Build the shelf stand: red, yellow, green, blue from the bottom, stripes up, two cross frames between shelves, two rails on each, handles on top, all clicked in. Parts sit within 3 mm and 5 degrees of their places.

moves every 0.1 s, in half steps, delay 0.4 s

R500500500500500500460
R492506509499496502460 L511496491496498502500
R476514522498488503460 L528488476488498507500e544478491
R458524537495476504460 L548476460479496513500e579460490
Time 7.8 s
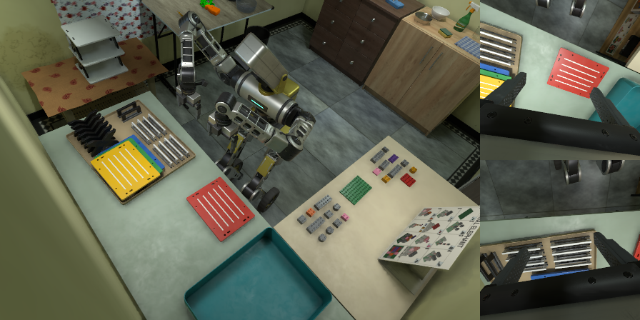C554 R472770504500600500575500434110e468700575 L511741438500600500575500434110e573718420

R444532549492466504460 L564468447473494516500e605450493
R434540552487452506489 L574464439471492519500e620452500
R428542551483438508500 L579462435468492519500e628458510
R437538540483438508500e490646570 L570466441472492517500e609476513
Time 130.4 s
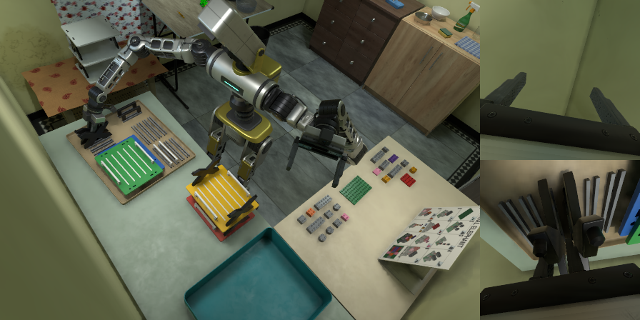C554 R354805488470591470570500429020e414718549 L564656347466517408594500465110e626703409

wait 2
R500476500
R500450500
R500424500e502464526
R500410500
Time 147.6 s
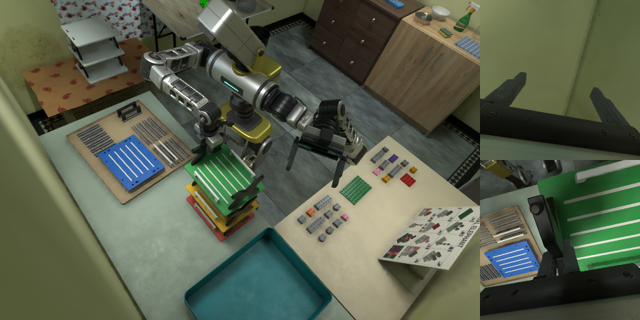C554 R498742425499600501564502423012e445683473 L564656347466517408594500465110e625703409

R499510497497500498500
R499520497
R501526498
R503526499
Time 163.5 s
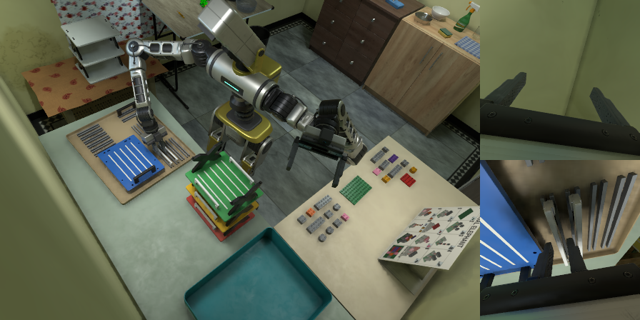C554 R443810468530591470571500570024e413719544 L564656347466517408594500465110e626703409

R499500502500500500476
hold
hold
hold
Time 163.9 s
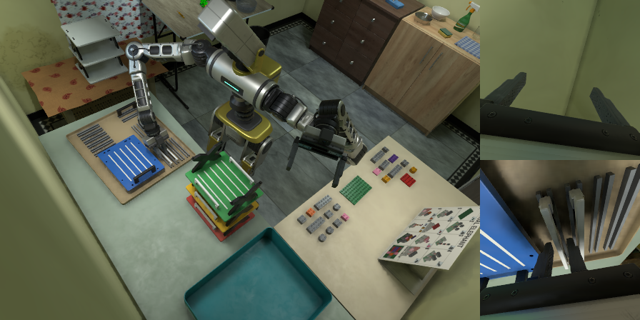C554 R444812466530591470571500570024e413721541 L564656347466517408594500465110e626703409

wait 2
R500478500
R498452499
R497428498
R493414496
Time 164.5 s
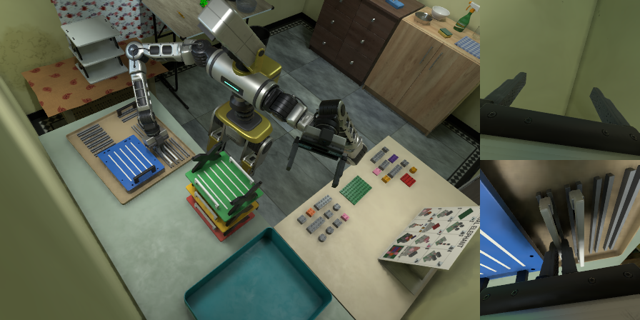C554 R444812467530591470571500570007e413721541 L564656347466517408594500465110e626703409

R479410488
R461416476e497466508
R439440465e494472487
R422466455
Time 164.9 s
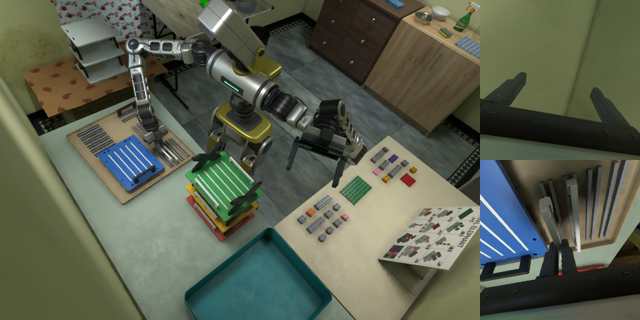C554 R444800466530591470571500570007e413718544 L564656347466517408594500465110e626703409

R412492451
R411510450
R412518451
R412518451
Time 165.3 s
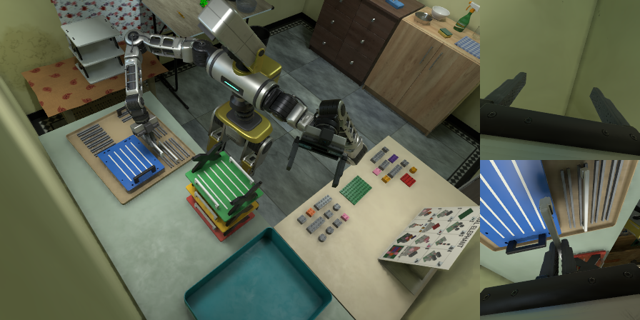C554 R434785461530591470571499570007e412711546 L564656347466517408594500465110e626703409

R409520452
R411522453e505520420
R419530456
R433538463
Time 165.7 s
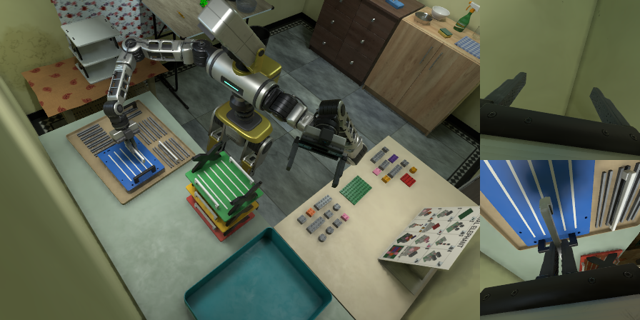C554 R415787450531590471571499571007e411713535 L564656347466517408594500465110e626703409

R459544478
R481540492
R493526500
hold
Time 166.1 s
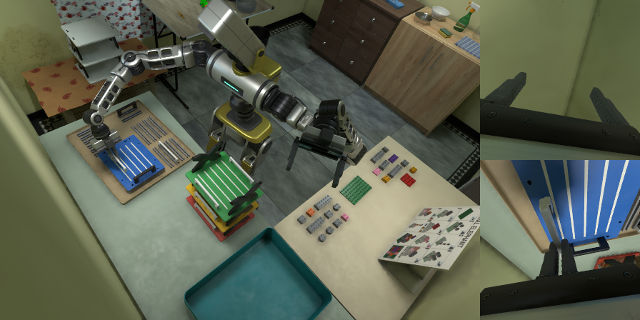C554 R397792440531590470571499571007e413718519 L564656347466517408594500465110e625704409

R500502500
hold
hold
R500506500
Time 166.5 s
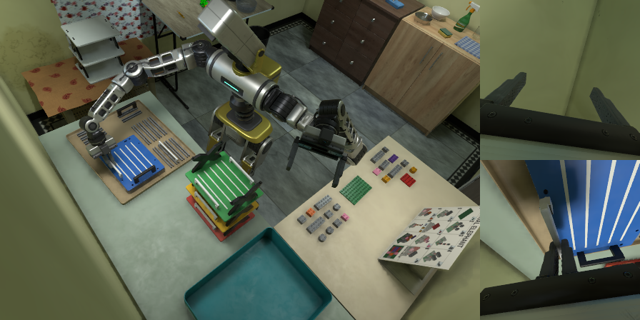C554 R393799439530590470571500570007e416724510 L564656347466517408594500465110e625703409

R501514498500502500500
R499518497
R499518497
R499514497
R501512498
